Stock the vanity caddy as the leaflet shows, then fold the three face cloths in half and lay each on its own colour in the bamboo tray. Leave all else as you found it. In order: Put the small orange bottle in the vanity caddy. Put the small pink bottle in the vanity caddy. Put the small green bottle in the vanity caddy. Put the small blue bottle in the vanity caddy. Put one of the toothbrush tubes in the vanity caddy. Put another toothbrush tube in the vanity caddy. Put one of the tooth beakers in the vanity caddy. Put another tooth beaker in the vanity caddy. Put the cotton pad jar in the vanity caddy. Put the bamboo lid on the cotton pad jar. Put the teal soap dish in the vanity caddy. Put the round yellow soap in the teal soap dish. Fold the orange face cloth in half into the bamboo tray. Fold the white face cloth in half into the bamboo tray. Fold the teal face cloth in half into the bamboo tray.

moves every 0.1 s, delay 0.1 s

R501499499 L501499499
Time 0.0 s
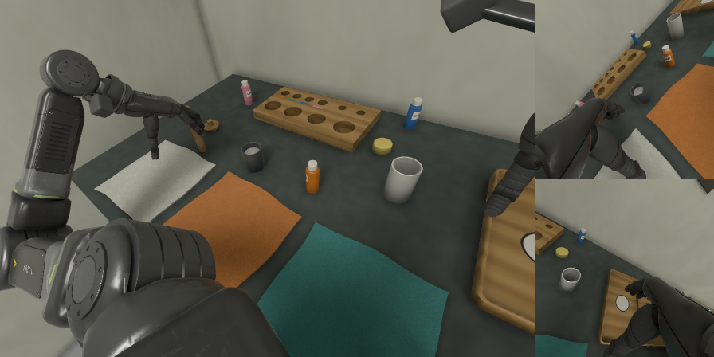C546 R568553293501600499581500559096t515488623i521606624m504606625r487607622l472604602e599526224 L440577360499600498419498441096t515512623i521394624m504394625r487393622l472396602e396577293 E555541

E493500
E476498
E450497
E420495
E391493
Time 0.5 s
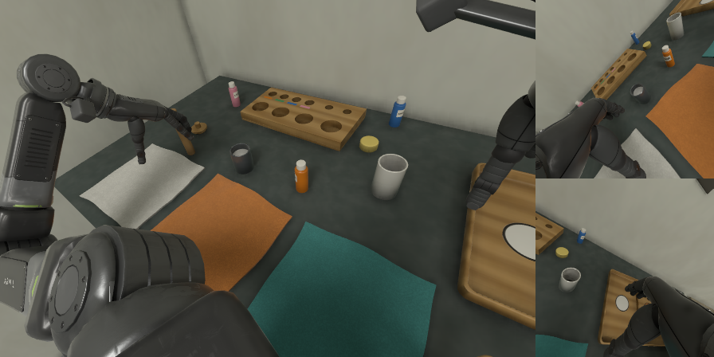C547 R560553299501600499574500568096t515488623i521606624m504606625r487607622l472604602e599526235 L425577351500600498427498432096t515512623i521394624m504394625r487393622l472396602e389577279 E548541

E366491
E347490
E334490
E328489
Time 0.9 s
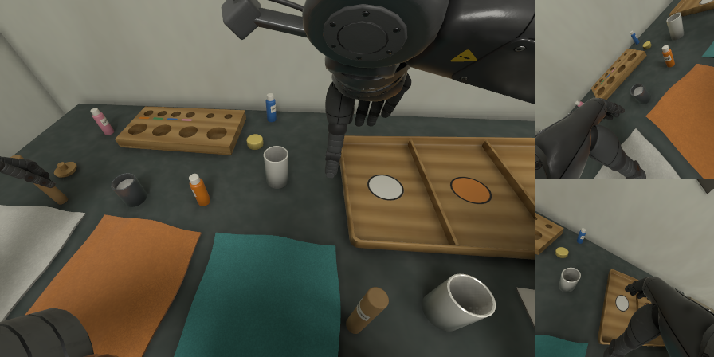C548 R513552317502600500527500596096t515488623i521606624m504606625r487607622l472604602e580525283 L371576291501600498474498404096t515512623i521394624m504394625r487393622l472396602e378577210 E516539

E328489
E337490
E352491
E372492
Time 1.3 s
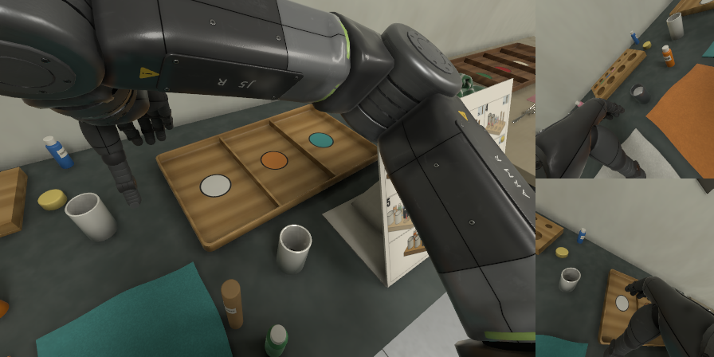C545 R452553300501600501458500591096t515488623i521606624m504606625r487607622l472604602e525526318 L361577188502600499543498410096t515512623i521394624m504394625r487393622l472396602e419577131 E475536

E398493
E429495
hold
hold
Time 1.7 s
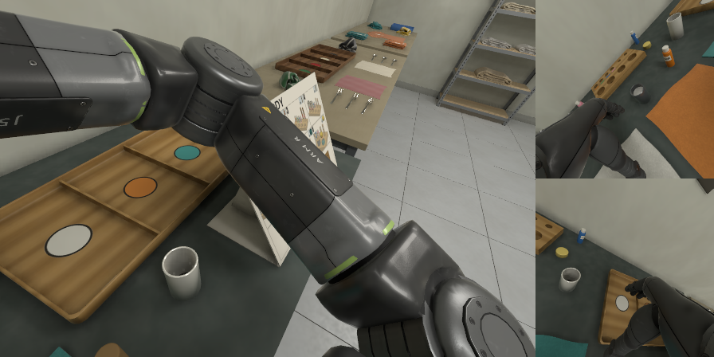C540 R426554272501600501424500565096t515488623i521606624m504606625r487607622l472604602e485527318 L390579132502600500576498435096t515512623i521394624m504394625r487393622l472396602e465579104 E451535

hold
hold
hold
hold
hold
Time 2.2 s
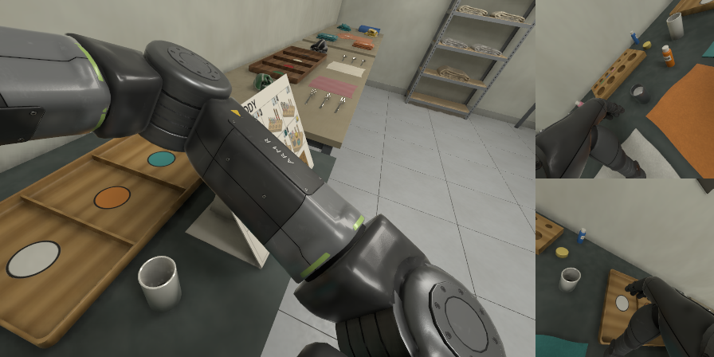C540 R424554269501600501422500563096t515488623i521606624m504606625r487607622l472604602e482527317 L393579128502600500579498438096t515512623i521394624m504394625r487393622l472396602e470579103 E449534

E503501
E519506
E548515
E583525
E614535
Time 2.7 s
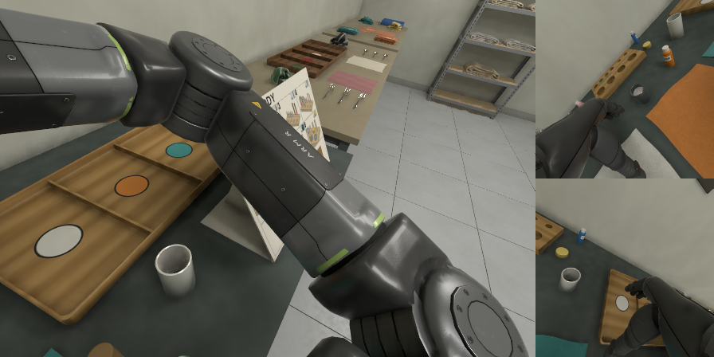C544 R431553281501600501433500574096t515488623i521606624m504606625r487607622l472604602e496526320 L379577147502600500568498427096t515512623i521394624m504394625r487393622l472396602e451577110 E457537

E637542
E648545
E647545
E634540
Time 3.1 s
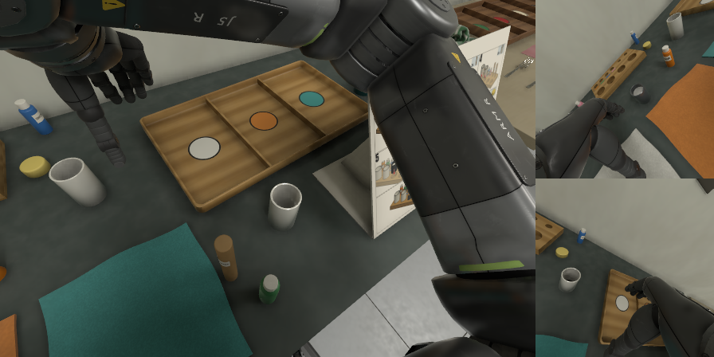C557 R474548315501600501485500599096t515488623i521606624m504606625r487607622l472604602e550522312 L357573232502600498516498401096t515512623i521394624m504394625r487393622l472396602e396573162 E491547

R501500500 E608533
E574522
hold
hold
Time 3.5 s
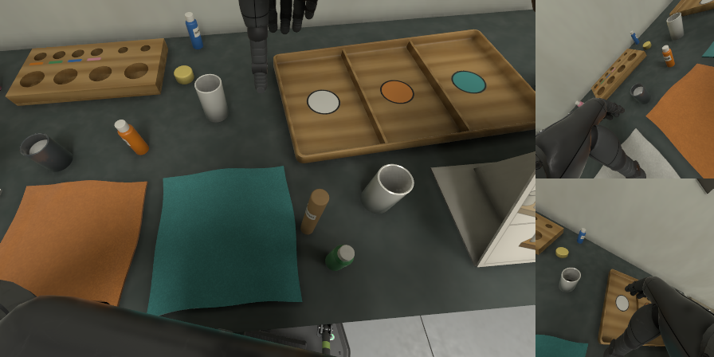C563 R508547323502600500522500598096t515488623i521606624m504606625r487607622l472604602e577520292 L369571289501600498479498402096t515512623i521394624m504394625r487393622l472396602e379571209 E513554

hold
hold
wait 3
E507498
E529491
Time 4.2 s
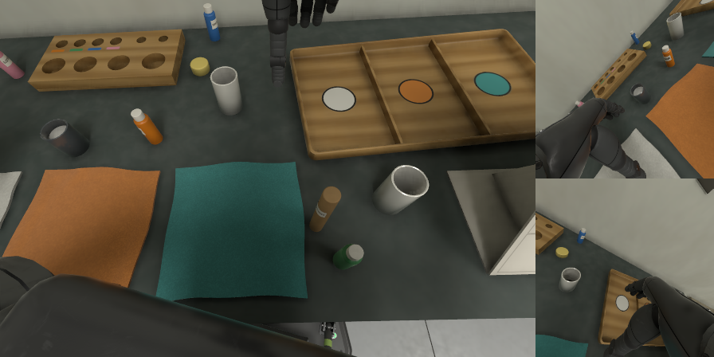C564 R511547323502600500524500597096t515488623i521606624m504606625r487607622l472604602e579520290 L370571292501600498476498403096t515512623i521394624m504394625r487393622l472396602e379571212 E515554

E561481
E595470
E623461
E641456
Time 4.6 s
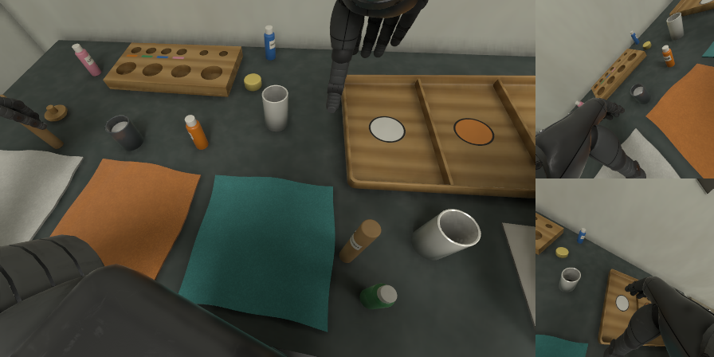C556 R539549314501600500554500584096t515488623i521606624m504606625r487607622l472604602e594522262 L396574329500600498447498415096t515512623i521394624m504394625r487393622l472396602e379574250 E533548

E645455
E634458
E610465
E576476
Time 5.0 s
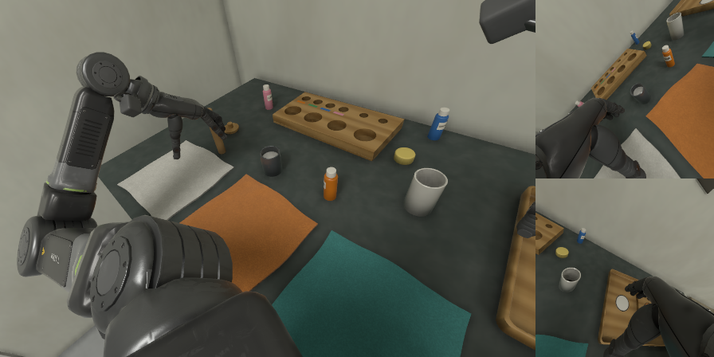C542 R579555278501600499591500541096t515488623i521606624m504606625r487607622l472604602e597528204 L468579369499600498409498458096t515512623i521394624m504394625r487393622l472396602e411579312 E566538

hold
hold
hold
hold
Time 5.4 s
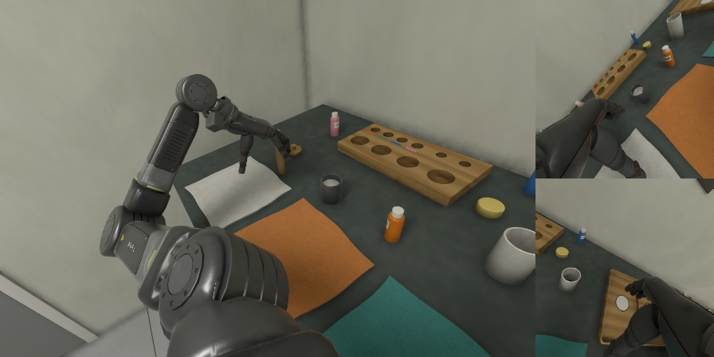C538 R586556266501600499596500528096t515488623i521606624m504606625r487607622l472604602e592530190 L489581372499600498404498472096t515512623i521394624m504394625r487393622l472396602e424581324 E574536

hold
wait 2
E504509
E517532
E532561
